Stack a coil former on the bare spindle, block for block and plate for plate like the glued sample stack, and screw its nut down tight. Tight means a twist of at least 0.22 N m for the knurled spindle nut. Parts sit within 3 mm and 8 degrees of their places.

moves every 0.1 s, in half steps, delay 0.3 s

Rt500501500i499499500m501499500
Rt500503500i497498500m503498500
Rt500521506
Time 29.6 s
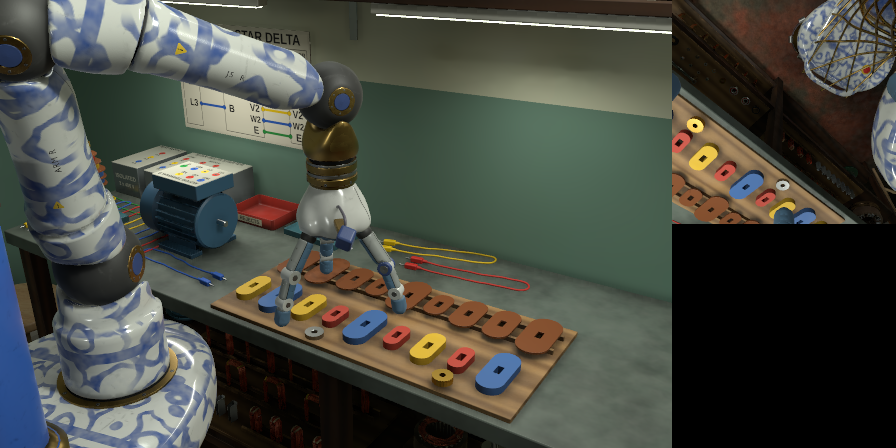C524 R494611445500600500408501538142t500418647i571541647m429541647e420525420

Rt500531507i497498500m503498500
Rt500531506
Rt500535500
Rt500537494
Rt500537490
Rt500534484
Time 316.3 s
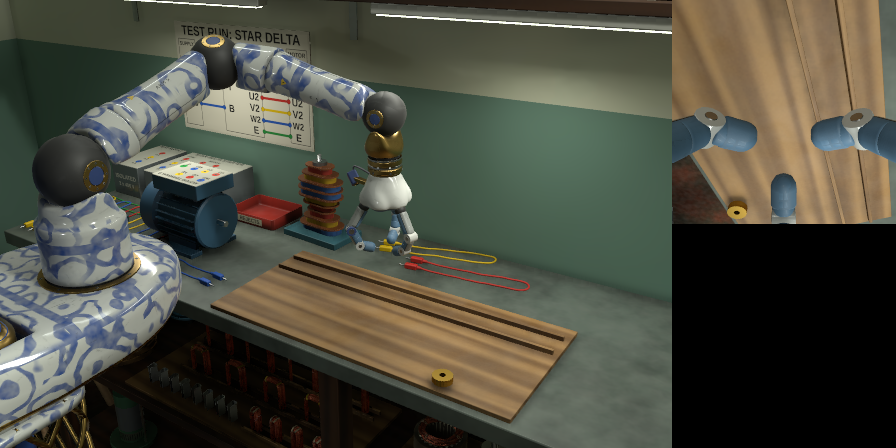C524 R519644534501600501599499511040t500472632i524514633m476514632e449563567

R531528397500498502500
R532528399
R530528399
R528530404498498498500e544534432
R525534414
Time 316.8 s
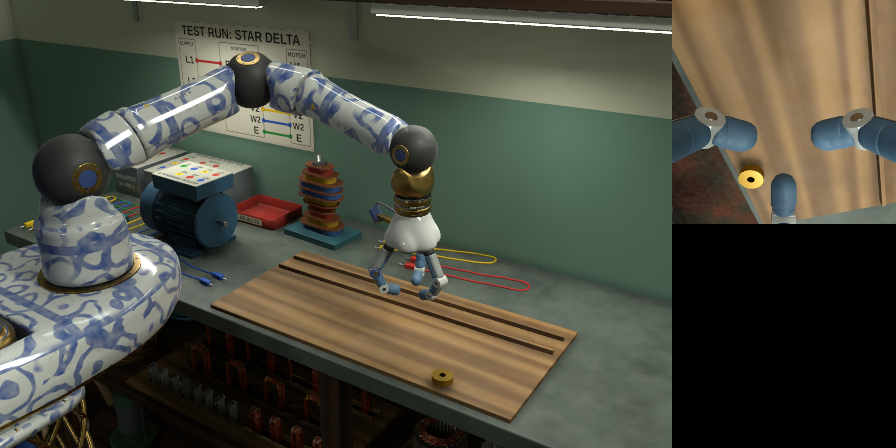C524 R527650509500600501599500513040t500472632i524514633m476514632e462568554

R523536429
R516538452
R508540471
R504532487
R501522496
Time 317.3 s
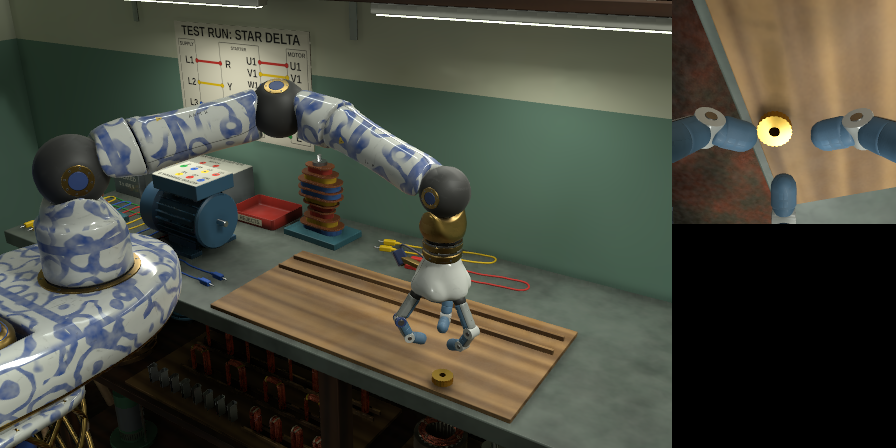C524 R534660484499600500599501514040t500472632i524514633m476514632e475577533

R500510500
hold
hold
hold
hold
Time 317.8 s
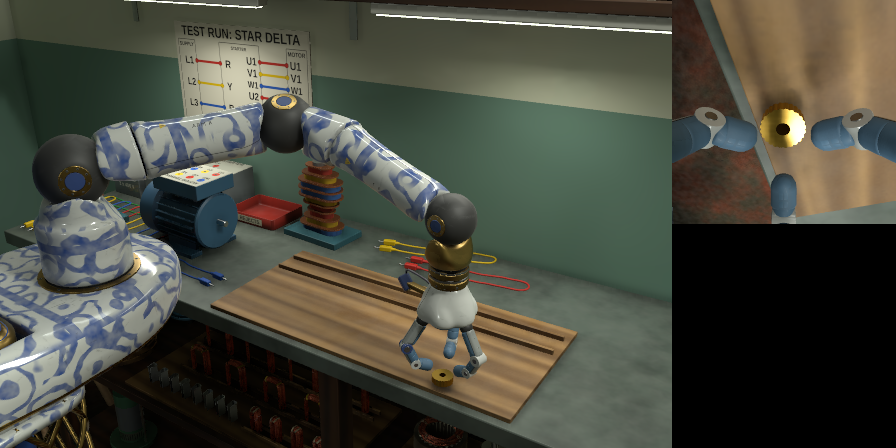C524 R535666482500600500599500514040t500472632i524514633m476514632e476580532

R498506502
R496516502
R496526502500500502500e501524504
R498532500498500502500e502524500
R500528502e502514498
R498518500e500514502
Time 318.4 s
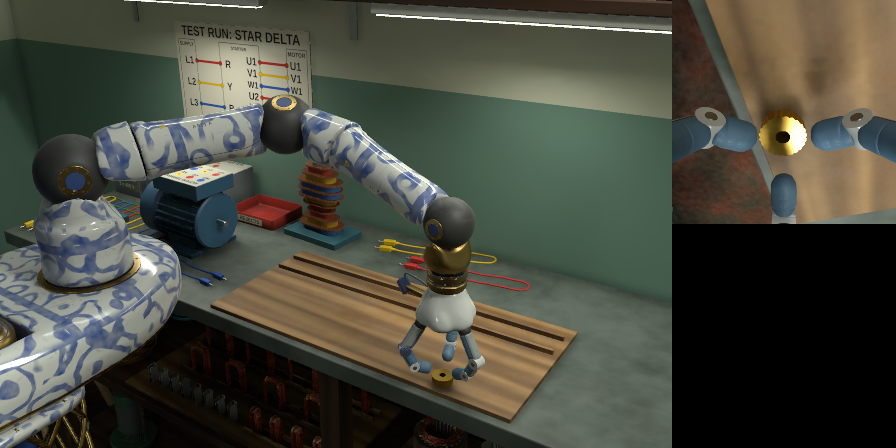C524 R535669482499600500599501514040t500472632i524514633m476514632e476582532

R498508500e500508502
hold
hold
hold
Rt500504500i497499500m502499500
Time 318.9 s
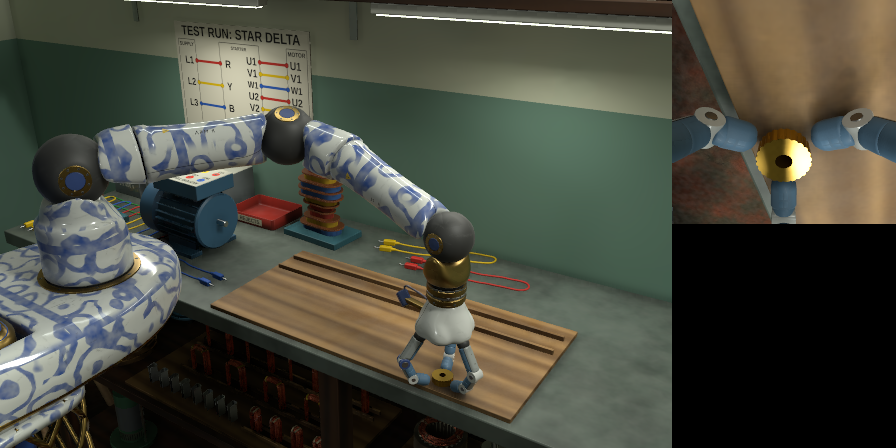C524 R535674482499600499599501514040t500472632i524514633m476514632e476585532

Rt500506501i496498500m504498500
Ri496498500m504498500
Rt500504500i496497500m504498500
Rt500497500i496497500m500500501
Rt500502497i494496496m506496496
Rt500508494i488493491m513493491
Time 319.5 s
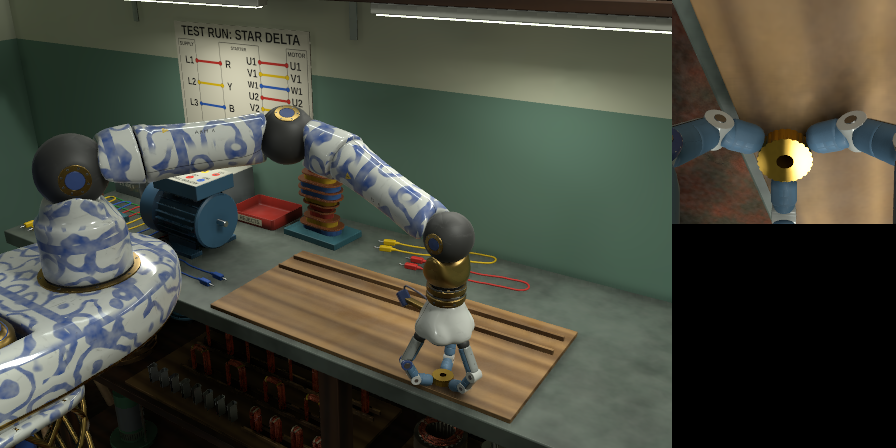C524 R534674482499600499599501514032t500477633i521512633m479512633e476585532

Rt500510494m514493491
Rt500508496i490495494m511494493
Rm511493494
Ri489495494
Rt500508496m512492493
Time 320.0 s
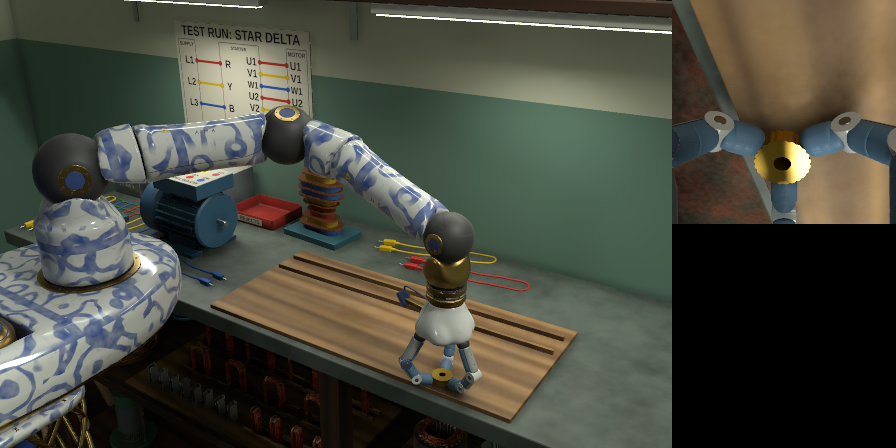C524 R535674482499600499599501514028t500478631i518510631m480512631e476585532

hold
R500498500t500509495m513492492
R500488500i488494493
R500478502
R494466517t500510495m513491491
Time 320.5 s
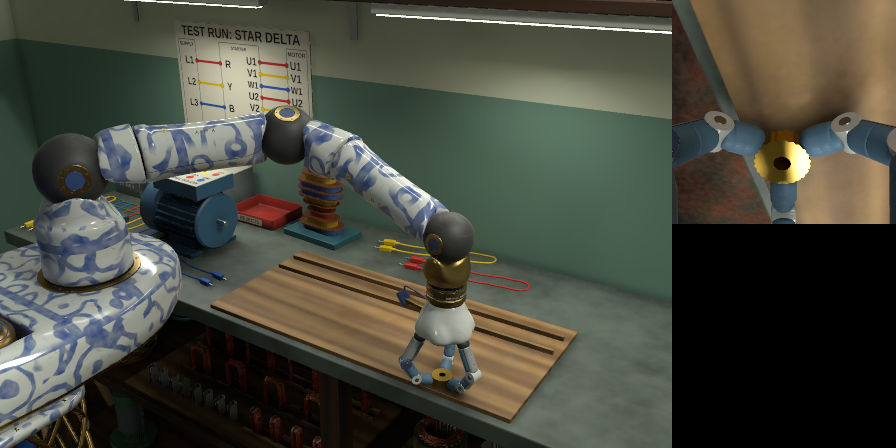C524 R535674482499600499599501514028t500478631i518510631m480511631e476585532

R489456538i487494492m514491491
R482454565t500511494i486493491m515490489
R476460584i486492491e465468571
R472464596e457472578
R471466602500502502500e451474577
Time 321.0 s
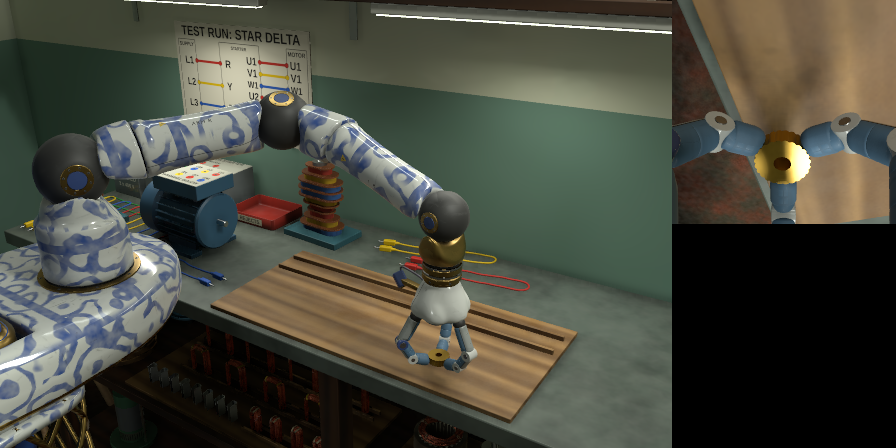C524 R532665490499600499599501514028t500478631i518510631m480511631e473578539

R469468603e448472571
R469468605502502502500e444474568
R471468602502504500500
R471468602
R471468602500502502500
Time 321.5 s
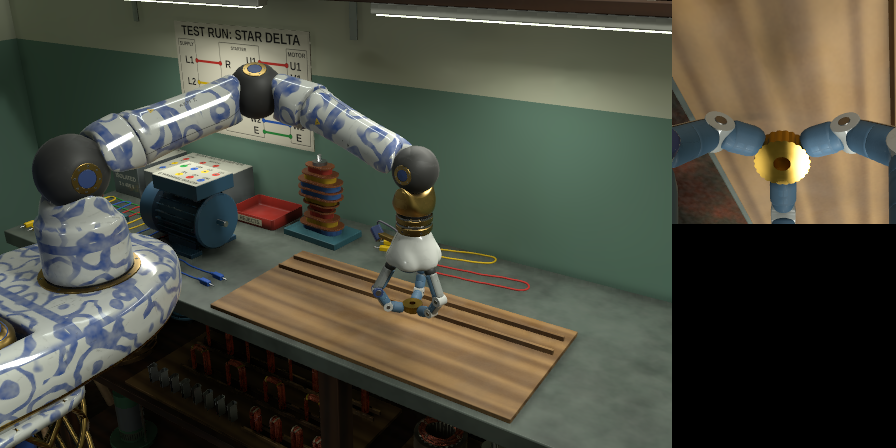C524 R524656516499600500599501513028t500478631i518510631m480511631e459570559

R468470601500502502500e440486548
R471468602e441490544
R471468604500502500500e442488538
R471468602e445486531
R471468602500502502500e447490529
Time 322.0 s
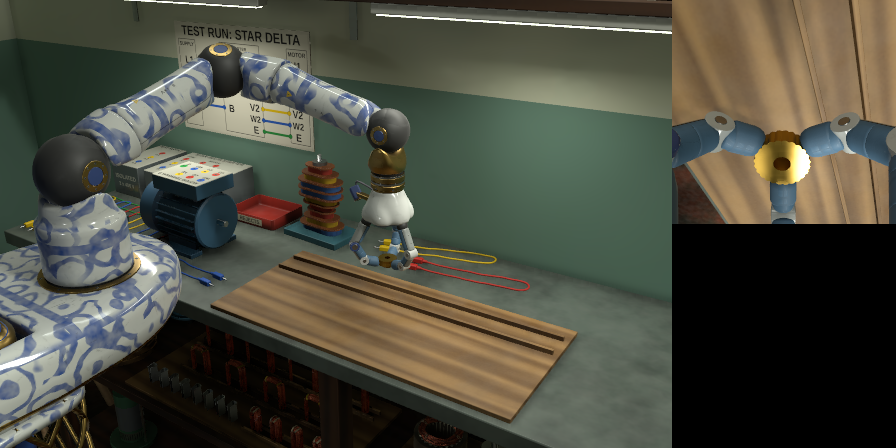C524 R516647544500600500599500510028t500478631i518510631m480511631e443565573

R471468602502502502500m515489489e451492524
R471470602502502500500e454490520
R469468603502502500500e456494518
R469466603e462500517
R470468601500502500500
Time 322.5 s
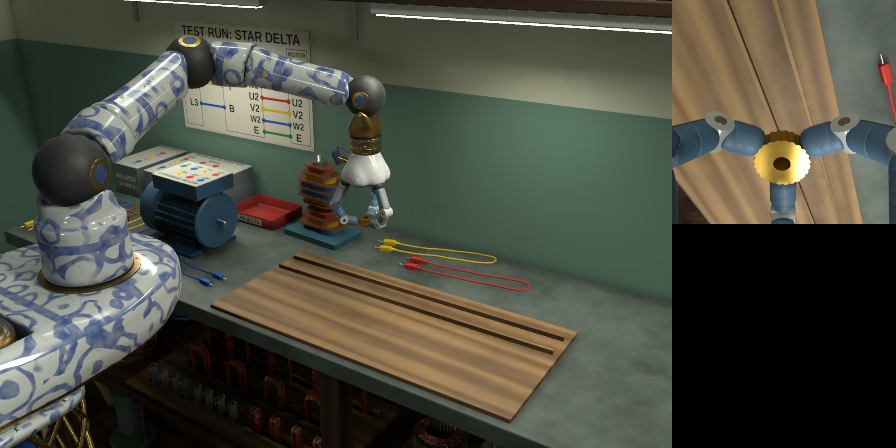C524 R509640568500600500600500508028t500478631i518510631m480511631e431563579

R472470600500504500500
R470470601
R471468602502502502500
R471468602e495510505
R472470598502502500500
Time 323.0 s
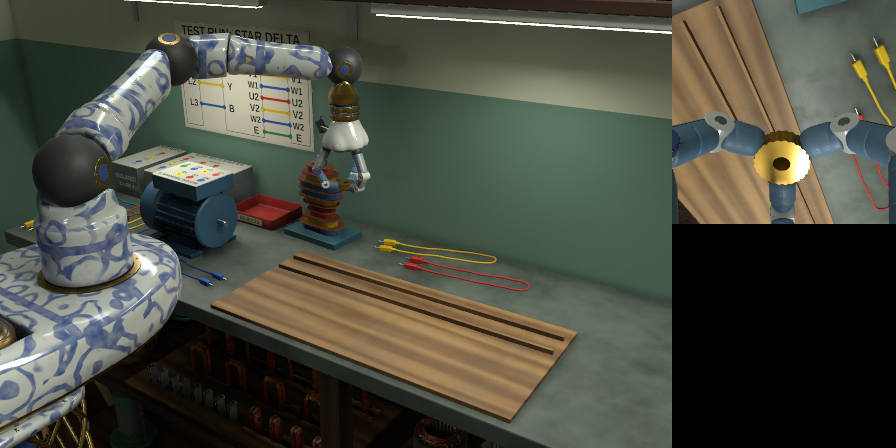C524 R500631598500600499600500506028t500478631i518510631m480510631e420562584

R475472590
R478474579
R484478565
R486484552
R490490535
